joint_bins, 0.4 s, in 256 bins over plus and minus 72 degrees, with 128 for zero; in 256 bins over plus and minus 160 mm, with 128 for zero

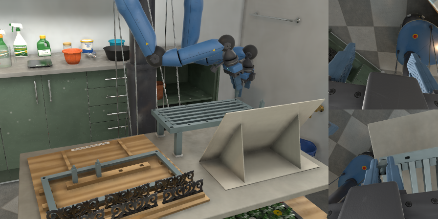R joints -53 21 89 9 -90 -25, 383 243 1046, 7 36 -93, 98 -18 0, 15. L joints 34 -11 115 -14 -108 -17, 267 409 968, -21 15 -97, 34 -92 -21, 94. Torso joints 845. Base. Camera 1412 -826 1492, -78 50 -37, 53 85 2

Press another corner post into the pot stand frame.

127 129 125 128 130 128 0 128 128 128 128 128 128 255 128 128 128 128
